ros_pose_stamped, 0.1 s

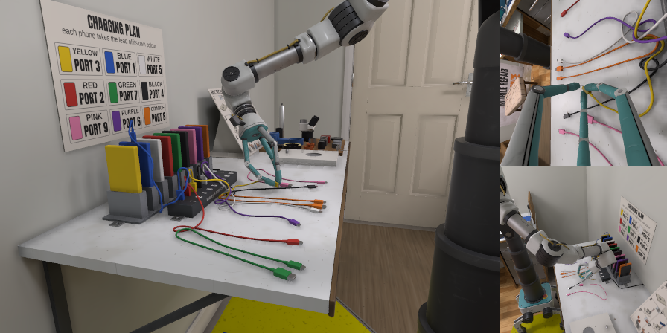R 404 -238 37, -51 44 -74, 57 -48 -67, 9, tips 0 -15 199, 7 5 201, -8 5 201. Base. Camera 214 562 286, 30 -92 -25, -95 -30 -2
pose: {position: {x: 0.4044, y: -0.2379, z: 0.0374}, orientation: {x: -0.846, y: -0.392, z: 0.149, w: 0.328}}
gripper: {position: 0.0095}
thumb: {thumb_x: 0.0000, thumb_y: -0.0153, thumb_z: 0.1993}
index: {index_x: 0.0070, index_y: 0.0049, index_z: 0.2008}
middle: {middle_x: -0.0080, middle_y: 0.0054, middle_z: 0.2012}
base: {forward: 0.0000, left: 0.0000, turn_left: 0.000}

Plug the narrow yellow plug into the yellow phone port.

pose: {position: {x: 0.3913, y: -0.2394, z: 0.0368}, orientation: {x: -0.803, y: -0.474, z: 0.185, w: 0.310}}
gripper: {position: 0.0059}
thumb: {thumb_x: 0.0000, thumb_y: -0.0157, thumb_z: 0.1991}
index: {index_x: -0.0057, index_y: 0.0035, index_z: 0.1966}
middle: {middle_x: 0.0049, middle_y: 0.0047, middle_z: 0.1971}
base: {forward: -0.0001, left: 0.0000, turn_left: 0.000}
